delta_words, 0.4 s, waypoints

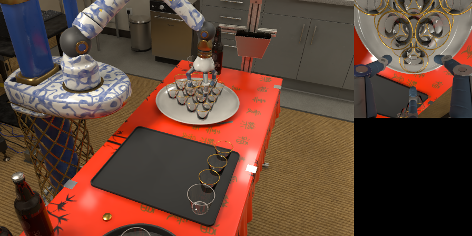R 118 713 1227, 0 100 0, 92 0 -38, 100, tips 0 -58 147, 50 29 146, -50 29 147. Base. Camera 865, 1 58 81, 100 -1 0

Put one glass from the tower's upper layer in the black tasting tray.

R right 2 down 22 away 2 close 26t500513500i488493500m510494500 B500500500
